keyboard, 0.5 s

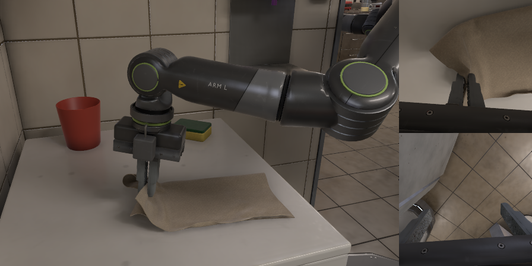R 501 362 1641, 0 100 0, 46 0 89, 110. L -92 337 542, -11 99 1, 98 11 -14, 6. Camera 386, 0 39 92, 100 0 0

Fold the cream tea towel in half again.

R> r1 s1 L> d81 r35 s3 i1 e7 j5
